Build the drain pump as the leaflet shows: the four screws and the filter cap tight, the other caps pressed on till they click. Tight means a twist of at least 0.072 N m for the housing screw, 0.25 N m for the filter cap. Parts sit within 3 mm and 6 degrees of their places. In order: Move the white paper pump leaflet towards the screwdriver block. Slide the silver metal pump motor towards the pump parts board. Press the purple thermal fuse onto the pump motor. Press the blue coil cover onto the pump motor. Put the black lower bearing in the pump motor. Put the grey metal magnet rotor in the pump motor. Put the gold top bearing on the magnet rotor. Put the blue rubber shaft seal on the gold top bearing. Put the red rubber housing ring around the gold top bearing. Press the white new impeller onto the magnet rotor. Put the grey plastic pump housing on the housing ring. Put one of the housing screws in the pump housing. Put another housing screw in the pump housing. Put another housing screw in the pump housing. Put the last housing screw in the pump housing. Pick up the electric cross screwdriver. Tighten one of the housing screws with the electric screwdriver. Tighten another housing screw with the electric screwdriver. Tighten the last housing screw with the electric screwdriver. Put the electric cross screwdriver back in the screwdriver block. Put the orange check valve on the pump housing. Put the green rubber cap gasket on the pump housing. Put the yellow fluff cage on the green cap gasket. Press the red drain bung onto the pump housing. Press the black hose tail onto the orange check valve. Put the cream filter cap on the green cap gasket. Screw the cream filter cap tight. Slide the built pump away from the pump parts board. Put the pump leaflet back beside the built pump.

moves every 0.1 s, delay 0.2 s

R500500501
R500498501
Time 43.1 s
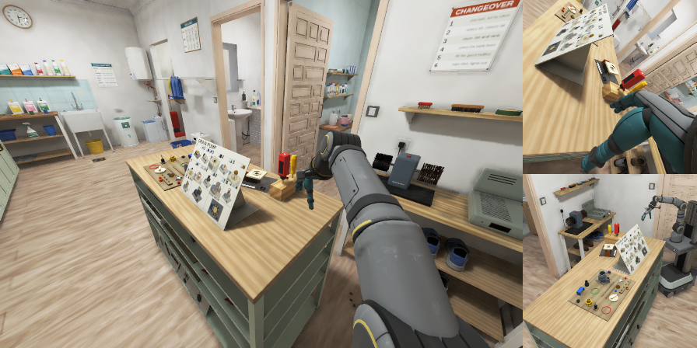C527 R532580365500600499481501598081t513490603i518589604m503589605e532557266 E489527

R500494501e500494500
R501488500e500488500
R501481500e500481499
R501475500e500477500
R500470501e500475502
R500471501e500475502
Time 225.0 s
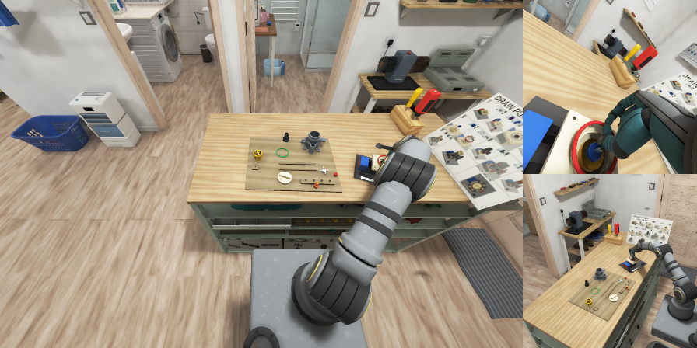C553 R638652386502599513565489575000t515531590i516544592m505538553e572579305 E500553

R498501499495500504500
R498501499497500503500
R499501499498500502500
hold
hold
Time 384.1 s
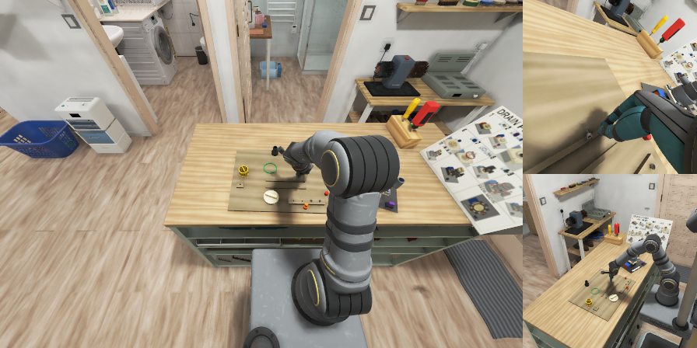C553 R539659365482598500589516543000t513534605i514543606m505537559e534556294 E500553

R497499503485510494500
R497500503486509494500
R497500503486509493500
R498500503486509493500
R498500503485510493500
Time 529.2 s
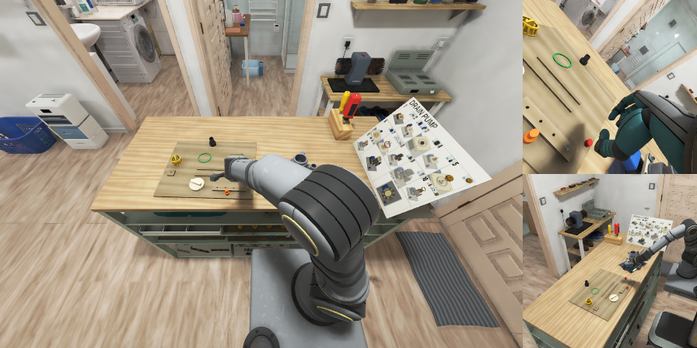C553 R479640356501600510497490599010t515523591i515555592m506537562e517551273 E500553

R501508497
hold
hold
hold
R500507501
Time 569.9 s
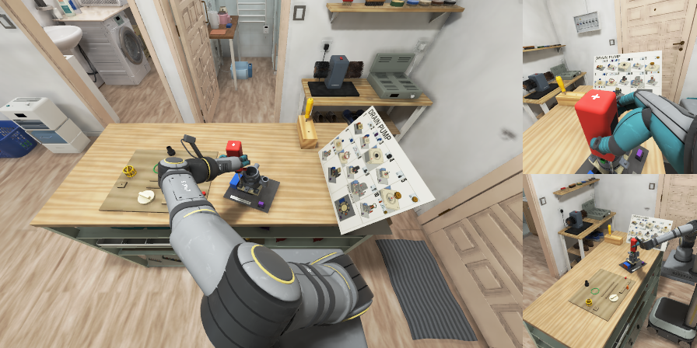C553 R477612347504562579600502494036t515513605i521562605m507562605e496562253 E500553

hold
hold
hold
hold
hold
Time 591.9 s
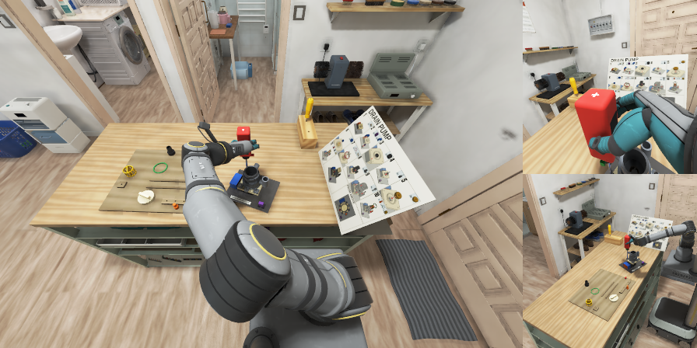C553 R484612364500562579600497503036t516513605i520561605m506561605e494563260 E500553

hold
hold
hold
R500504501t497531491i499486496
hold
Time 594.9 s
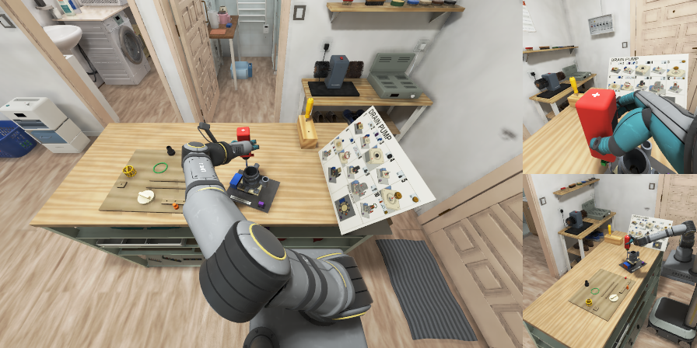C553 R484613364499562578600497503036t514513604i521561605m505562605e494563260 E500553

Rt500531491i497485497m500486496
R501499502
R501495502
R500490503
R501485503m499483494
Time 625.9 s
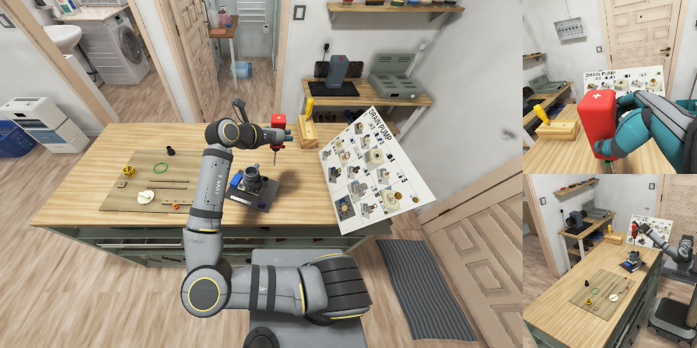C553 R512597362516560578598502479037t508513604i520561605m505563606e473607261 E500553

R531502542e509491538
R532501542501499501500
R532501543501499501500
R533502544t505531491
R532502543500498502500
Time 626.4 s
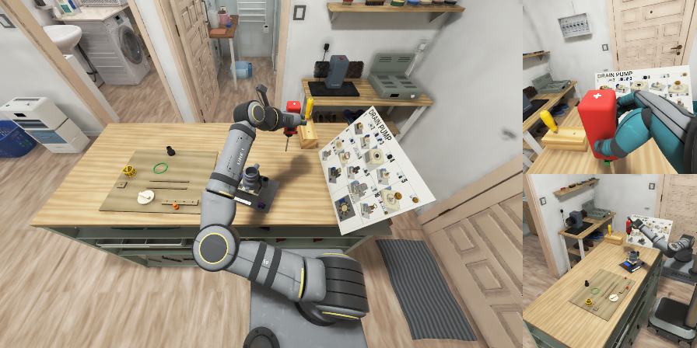C553 R524599380514561578598503480036t508513604i520561605m505563606e476601279 E500553

R532502543
R531501542
R532500543501499501500
R532500543
R532500542501498501500
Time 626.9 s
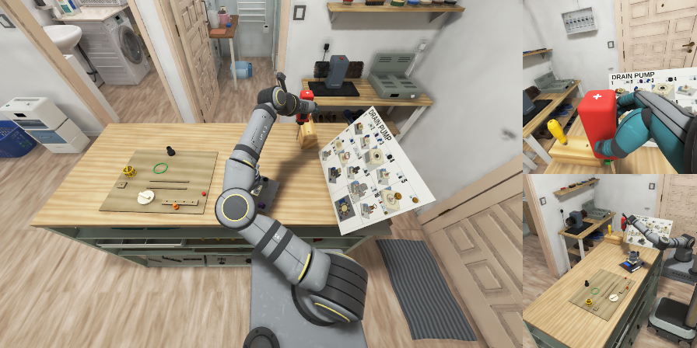C553 R539600401512561578598504482036t507514604i520561605m505564606e486597297 E500553

R530500541
R527501537501498502500
R523503532
R518506525
R514509519
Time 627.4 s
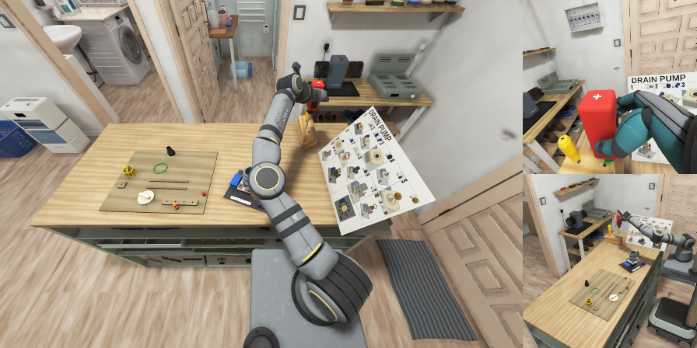C553 R552601419510561579598506483036t507514604i520561605m505564606e504595313 E500553

R510513514
R507516509
R504517505
R502515502e498511502
R501510500
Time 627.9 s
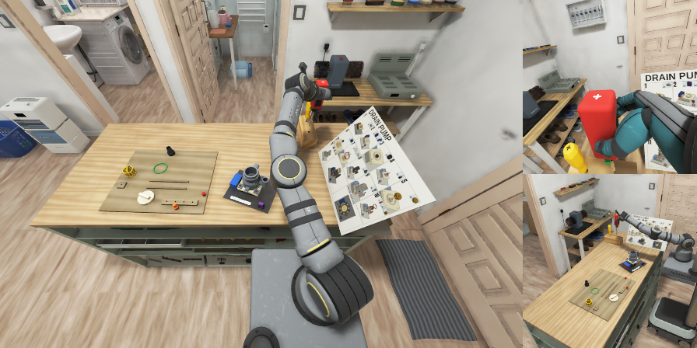C553 R557605428509561579598507484036t507514604i520561605m505564606e515597320 E500553

hold
hold
hold
hold
hold
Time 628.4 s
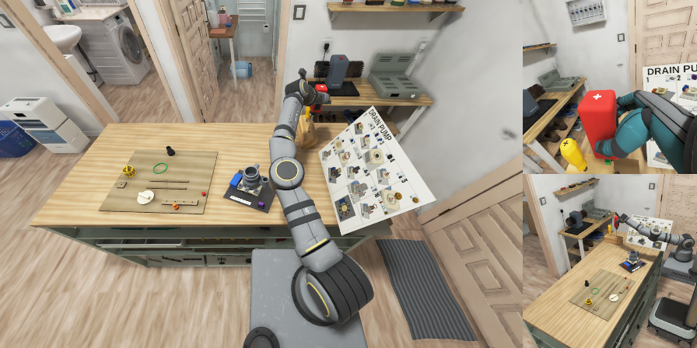C553 R558610429509560579598507484036t507514604i520561605m505564606e515600320 E500553

R500500499499500499500
R499501499498500498500
R499502499498500497500
R499502498499500497500
R500501498499500498500
R500500499
hold
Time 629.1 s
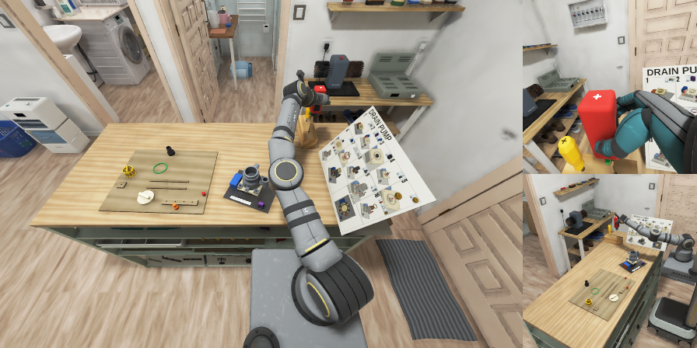C553 R557611429511562578599503484036t507514604i520561605m505564606e514600320 E500553

hold
R501499499
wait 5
R500498498
hold
hold
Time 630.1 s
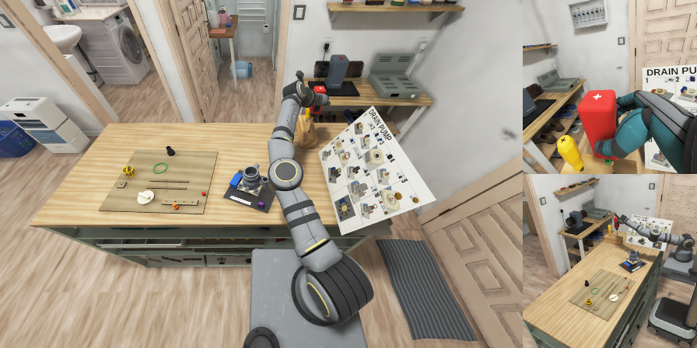C553 R557611428511562578599503484036t507514604i520561605m505564606e514601320 E500553

hold
hold
R502499501
R503500501
R503501501
R502501500
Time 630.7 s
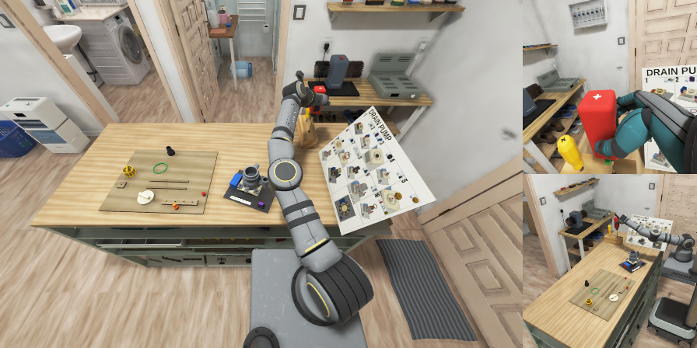C553 R557611429511562578599503484036t507514604i520561605m505564606e514601320 E500553

R501502500
R501502499
R501503499
R501503499
R501503499
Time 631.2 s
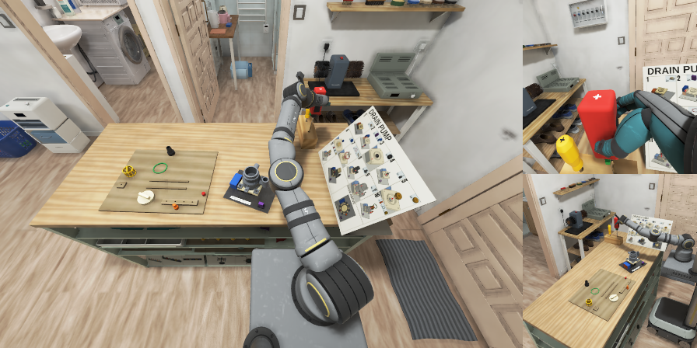C553 R558613429511562578599503484036t507514604i520561605m505564606e515601320 E500553

R501503499
hold
hold
hold
R501507499
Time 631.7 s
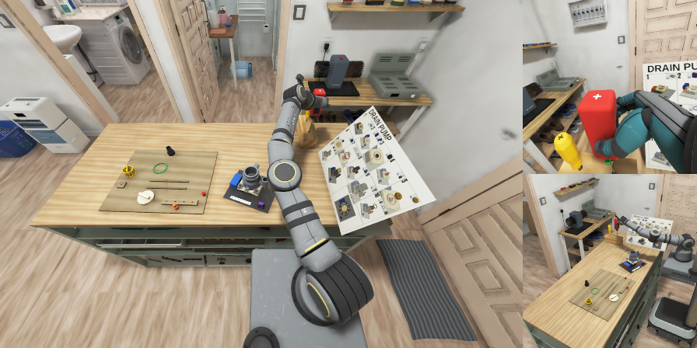C553 R558614429511562578599503484036t507514604i520561605m505563606e514602320 E500553

R500516499
R500524499
R499532500t504531490i499487497m499486496
R499538502t504531491i497485496m498484494
R501530503
R501514499
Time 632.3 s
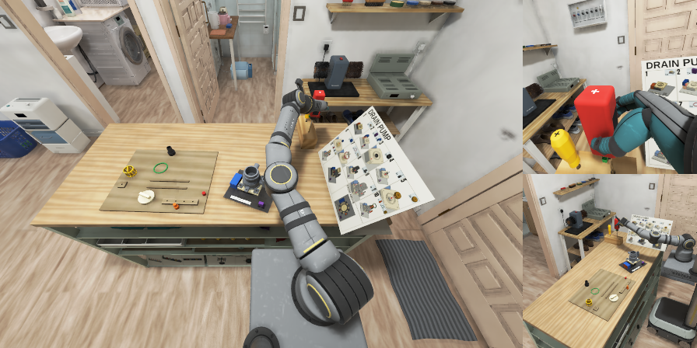C553 R558620429511562578599503484036t512514604i521562605m506564606e511605320 E500553

hold
Rt505531491
hold
hold
R501499499t502516498i499492499m500492498
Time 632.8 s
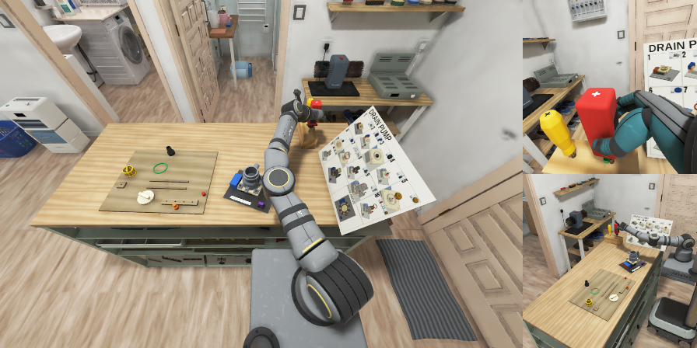C553 R558628429511562578599503484036t512514604i520562605m504563606e510609319 E500553

Rt499500500i500499500m500500501
Rt500499500i500501500m500501500
Ri500502500m500502500
Rt501499500i500502500m500502500
Rt501498500i500503500m500503500
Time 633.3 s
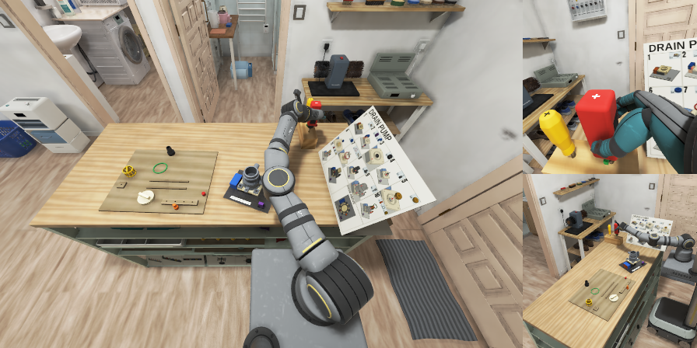C553 R558628429511562578599503484041t511511604i520563605m504564606e510609319 E500553

R500500500t501493500i500508500m500507499
Rt501490500i500513500m500512499
Rt500487500i500514500m501515499
Rt500490500i500511500
hold
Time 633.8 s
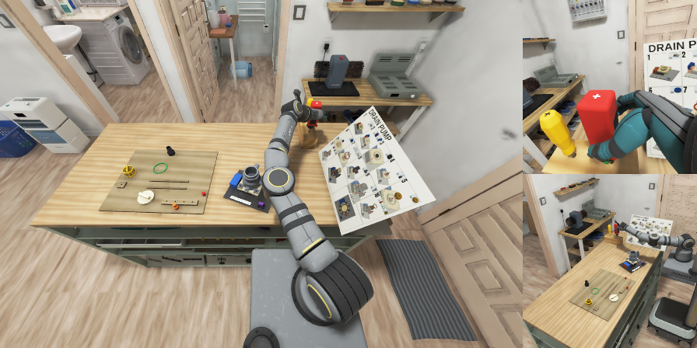C553 R558628429511562578599503484059t513503605i520575606m505575606e510609319 E500553

hold
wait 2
R500494494t500501500
R499488487
R497482478
R496479473e471491481
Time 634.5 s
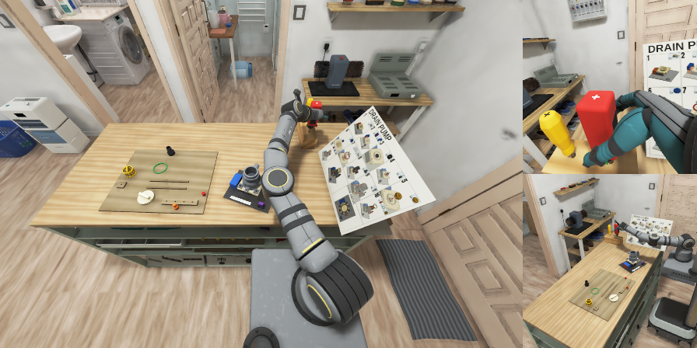C553 R557627428511562578599503484075t512495605i520583606m505583605e510608319 E500553

R497478473
R498481477
R499487486
hold
hold
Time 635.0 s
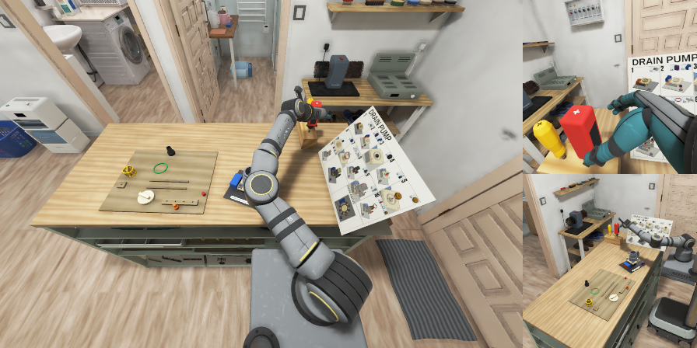C553 R556619417511562578599503484075t512496605i520583606m505583605e499604312 E500553

hold
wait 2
Re500493498
R502500499e501481497
Re503470495
Re506466494
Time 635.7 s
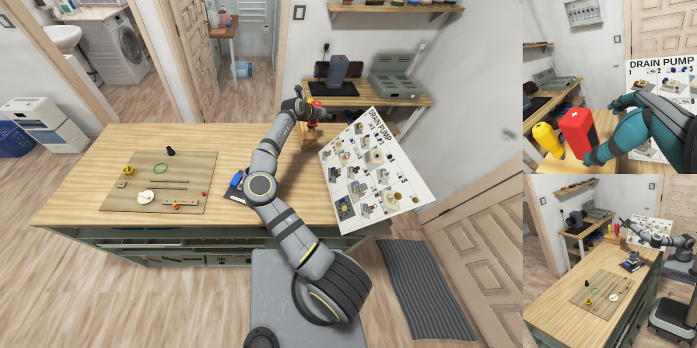C553 R556618416511562578599503484075t512496604i520583606m505583605e498603311 E500553

Re510465495
Re512468496
Re515470496
Re517472497
Re519474497
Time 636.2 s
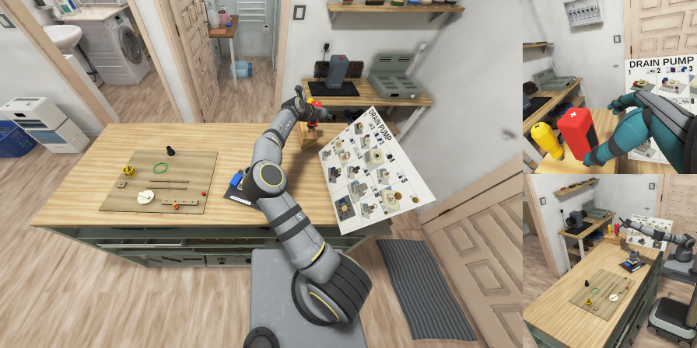C553 R556618416511562578599503484075t512496604i520583606m505583605e501589309 E500553

Re520476498
Re522478499
Re523480499
Re525481499
R500499500e527483500
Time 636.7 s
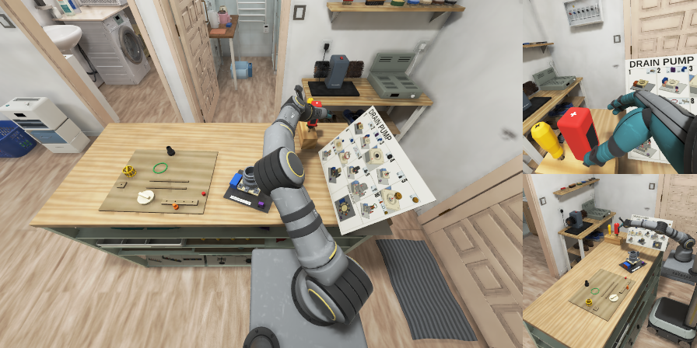C553 R556618416511562578599503484075t512496604i520583606m505583605e509577307 E500553

Re528485501
Re526489501
hold
hold
hold
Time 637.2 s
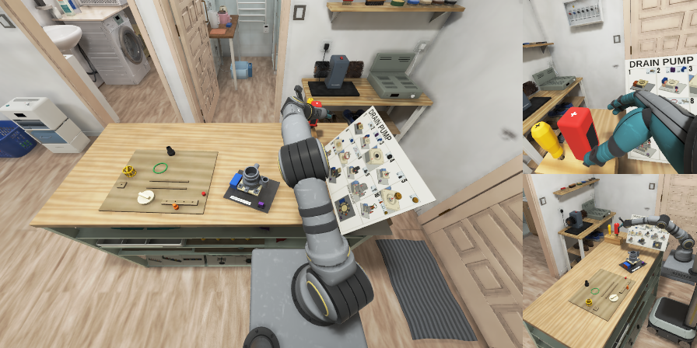C553 R556618416511562578599503484075t512496604i520583606m505583605e520570308 E500553

hold
hold
B500502500
B499507500
B499514500
R499499500 B498522500
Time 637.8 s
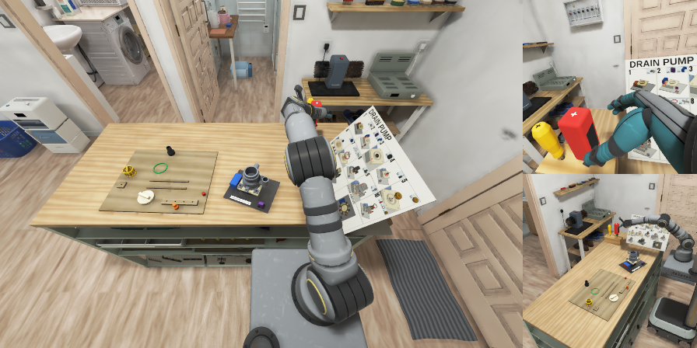C553 R556618416511562578599503484075t512496604i520583606m505583605e522570308 E500553

B498529500
B497536500
B496542501
B496548501
B496554500
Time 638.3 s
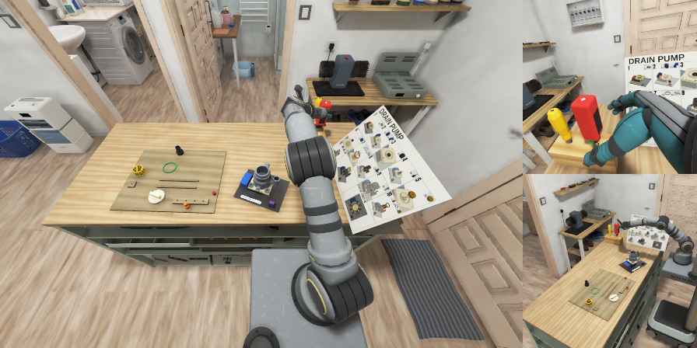C553 R556618416511562578599503484075t512496604i520583606m505583605e521570308 E500553

B495559500
B495562500
B494565500
B494569501
B494571501
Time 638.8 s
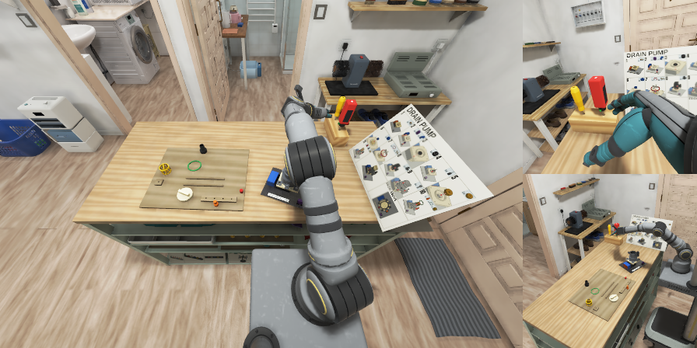C553 R556618416511562578599503484075t512496604i520583606m505583605e522570308 E500553

B494572500
B494573500
B494573501
B494572501
B494570500
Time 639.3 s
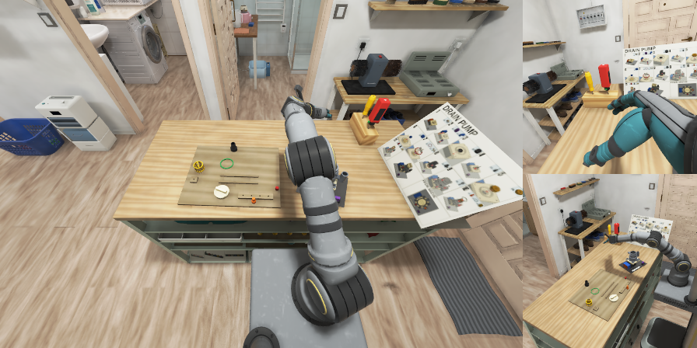C553 R556618416511562578599503484075t512496604i520583606m505583605e522570308 E500553

B494567500
B495564500
B495560501
B495556501
B496550500
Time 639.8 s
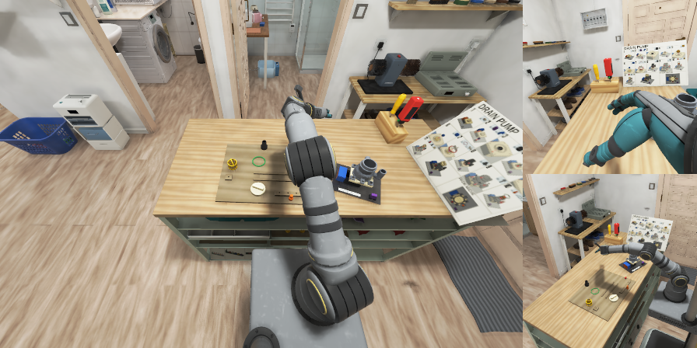C553 R556618416511562578599503484075t512496604i520583606m505583605e519570307 E500553

B497545500
B497539500
B497532500
B498525500
B498518500
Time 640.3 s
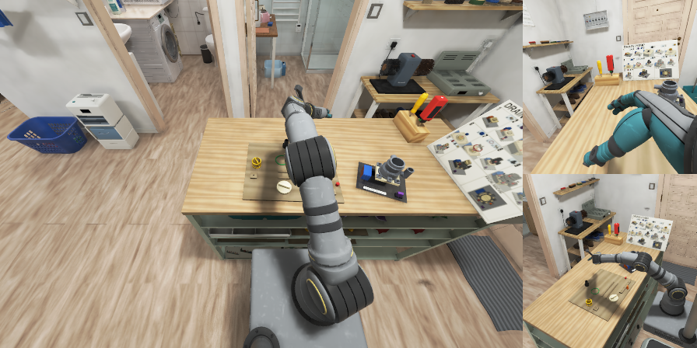C553 R556618416511562578599503484075t512496604i520583606m505583605e520570307 E500553

B499511500
hold
hold
hold
hold
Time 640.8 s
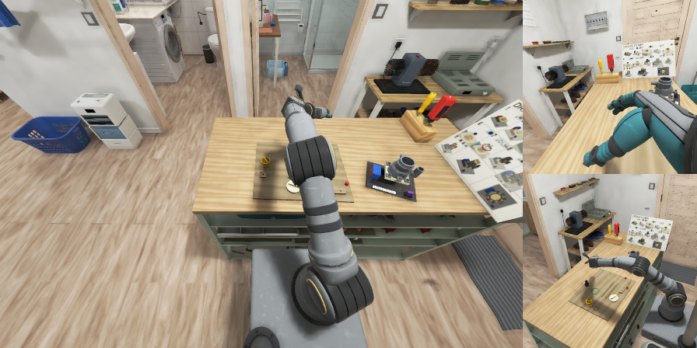C553 R556618416511562578599503484075t512496604i520583606m505583605e523570308 E500553

R502504488496502501500t500501500m500499500
R505509476492503503500t500507500i500494500m500493500
R507513463487505505500t500512500i500489500m500488500
R507516456485506506500t500511500i500490500m500488500
R506517451483507506500t500511500i500490500m500488500
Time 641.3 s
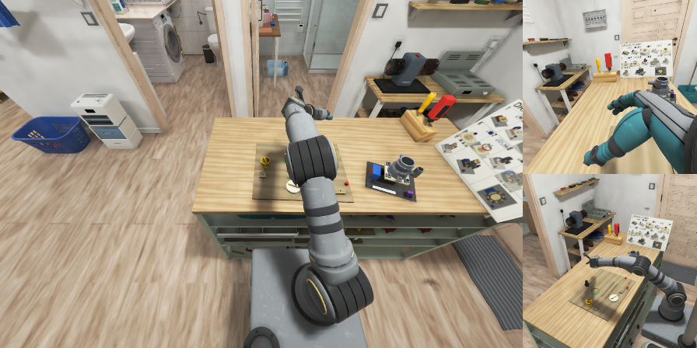C553 R556619413512565575598503482071t513498605i520581606m505581605e522568306 E500553

R506519449482508507500t500511500i500490500m500488500
R507520448481508507500t500511500i500490500m500488500
R508521448481508507500t500510500i500489500m500495500
R508520447481507507500t500503500i500494500m500495500
R508520447481508507500t500504500i500495500
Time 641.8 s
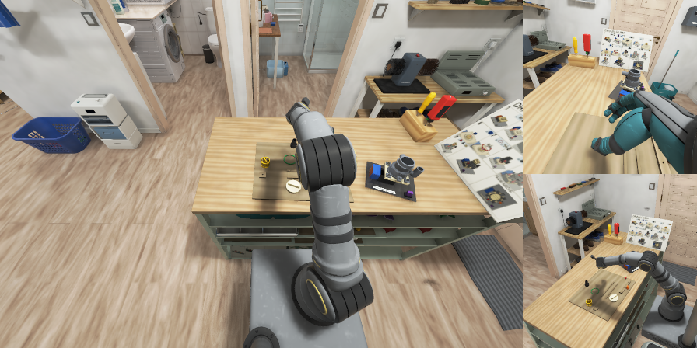C553 R559627391511582555595506471035t512516605i520564606m505561605e525560299 E500553

R508519447481508507500t501506499i500496499m500496499
R508519450481508507500t500502500i500499500m500499500
R507517456481508507500
R507516463481508507500
R505514470481507507500
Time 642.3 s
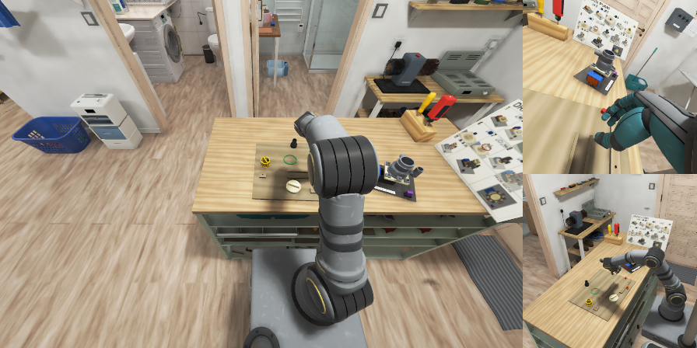C553 R562637367507595529591506458020t513524604i520555605m505556605e529556293 E500553

R505513474482507506500
R504516473488505504500
R504519471
R503521474498501501500
R502520481
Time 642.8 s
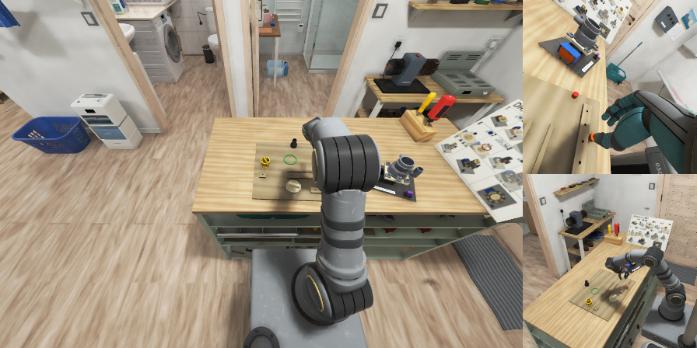C553 R564642353500600505586502448021t513522605i520556606m505556605e531557295 E500553

R502514489
R501507496
hold
hold
hold
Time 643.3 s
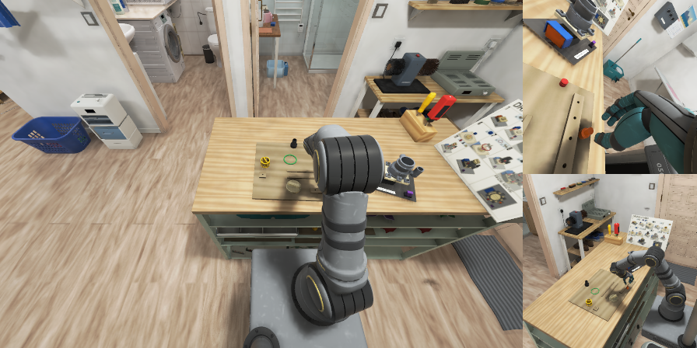C553 R565651344499600501585501447022t513522605i520556606m505556605e531556294 E500553

hold
hold
hold
R500500501
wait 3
R502508501
R502516501
R503520501
R502519501500499500500
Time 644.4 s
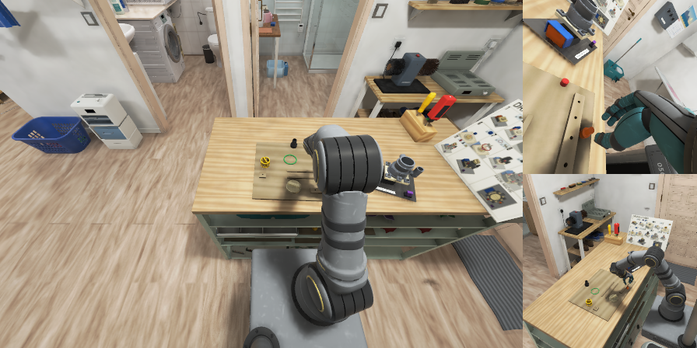C553 R565651344499600501585501447022t513522605i520556606m505556605e531557295 E500553

R502516501
R501514501
R501509500
hold
hold
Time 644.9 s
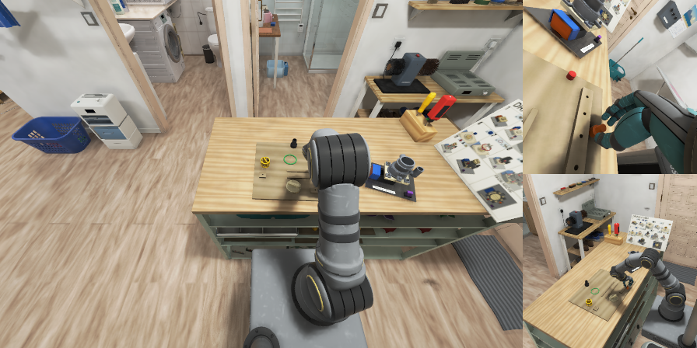C553 R566660344499600501585501448022t513522605i520556606m505556605e530560300 E500553

hold
Rt500503500i500496500m500497500
Rt500505500i500493500m500495500
Rt500506500m500495500
Rt500506500i500493500m500495500
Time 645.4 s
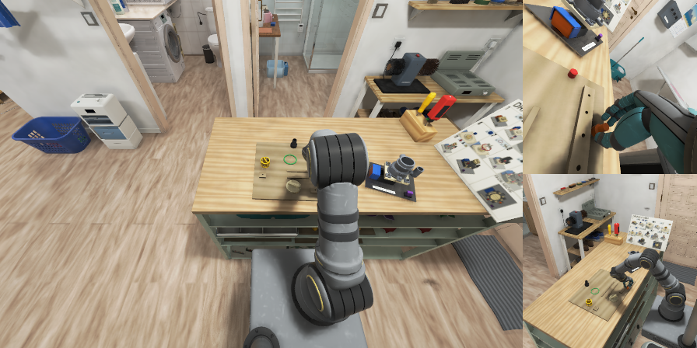C553 R566661344499600501585501448018t513524605i520554606m505555605e530561300 E500553

Rt500506500i500493500m500495500
Rt500506500i500493500m500495500
Rt500502500i500496499m500499500
R500498500t501506498i499495498m500498499
R500496500t501507497i499497498m500498498
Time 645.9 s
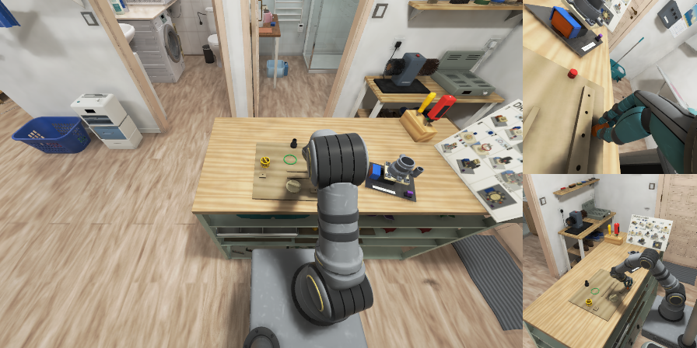C553 R566661344499600501585501448006t512529606i521546607m505548606e530561300 E500553

R500491500i499499499
R501487500t502507498i500500499
R501483501i500500499
R501481501i500500499
R500480501i500500499
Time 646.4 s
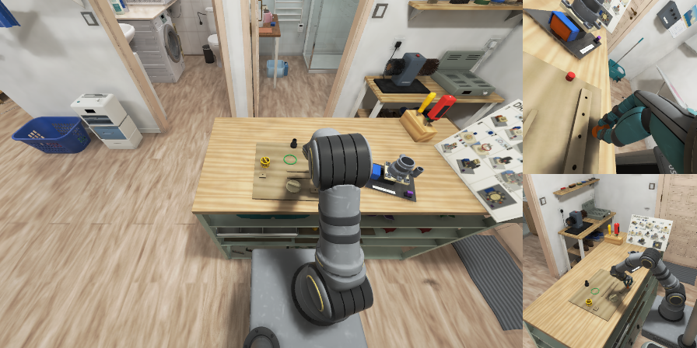C553 R566657344499600501585501448005t512529605i520544606m506548605e530559298 E500553

R500482500
R500488500
hold
hold
hold
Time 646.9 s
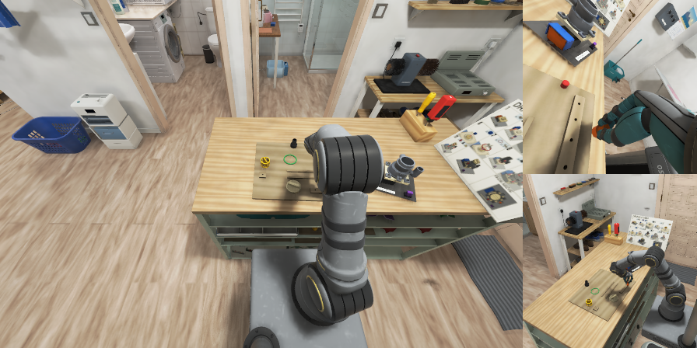C553 R565650344499600501585501448005t512529605i520544606m506548605e531556294 E500553

R507492502
R516484503
R528478505500497500500
R536478506500493500500
R537482506500487500500
R534485506501482501500
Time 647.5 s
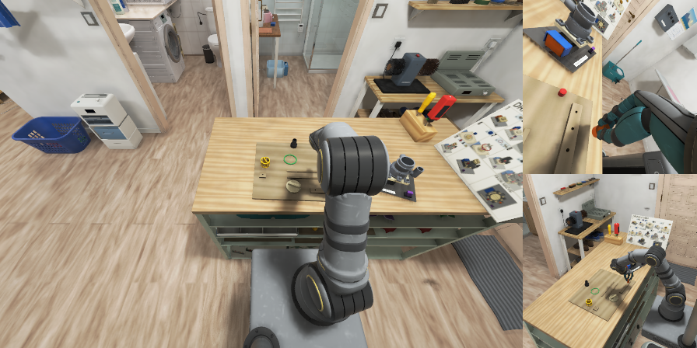C553 R570646345499600501586501448005t512529605i520544606m506548605e533555293 E500553

R535486506501479501500
R540485507501478501500
R548484508501478500500
R553483509501478500500
R556482509501477500500t503508498i500500499
